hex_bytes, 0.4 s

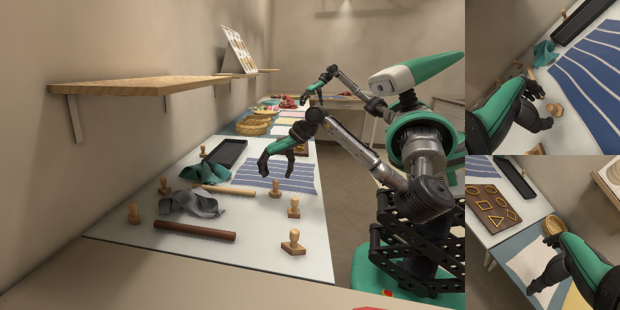R 474 214 1539, 0 100 0, -100 0 -9, 96, tips 15 -12 123, 21 106 124, 4 106 125, -13 107 122, -28 104 102. L 142 324 757, 0 100 0, 94 0 -34, 51, tips 15 -14 124, 21 -80 125, 4 -80 126, -12 -81 122, -27 -83 109. Base. Camera 406, 0 33 94, 100 0 0

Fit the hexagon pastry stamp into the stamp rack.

80080080080080080000080080080080080080080080080080080080080080080081C7FE9117FE8007E476B800800800800800800800800800800800800800800800800800800
